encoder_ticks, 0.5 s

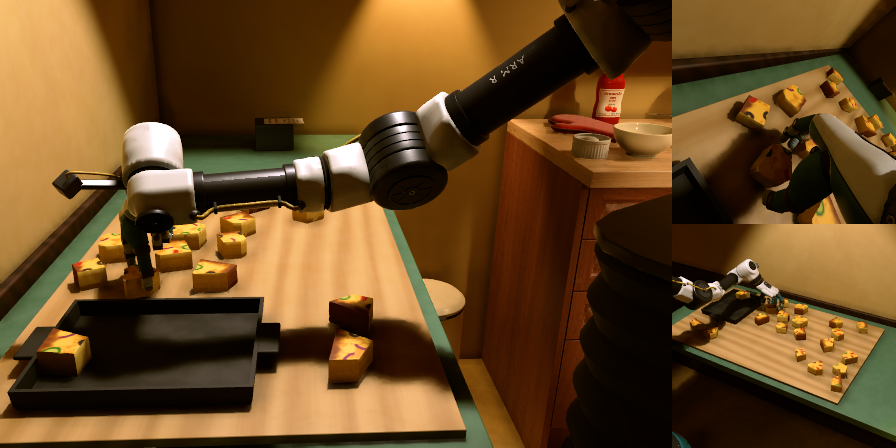R joints 26 41 55 -1 -80 80, 405 -682 45, 0 0 -100, -14 -99 0, 67, tips 15 6 124, 24 88 126, 6 88 125, -10 40 66, -22 40 59. Torso joints 422. Base. Camera 632 170 439, -52 -77 -36, -83 56 1
2346,2509,2671,2040,1140,2956,67,15,6,124,24,88,126,6,88,125,-10,40,66,-22,40,59,422,0,0,2048

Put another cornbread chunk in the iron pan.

2346,2510,2671,2040,1140,2956,54,15,13,124,24,80,126,6,80,125,-10,40,66,-22,40,59,423,0,0,2048
